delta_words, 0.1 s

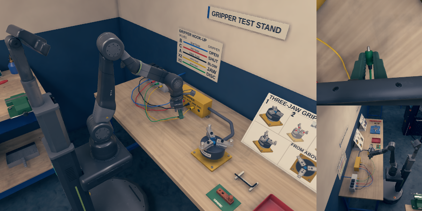R 116 803 1009, 20 98 -1, -3 -1 -100, 13. Base. Camera 1764, -1 59 81, 100 2 0

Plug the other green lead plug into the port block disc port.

R right 13 down 2 away 17 ccw 8 close 13 B500500500
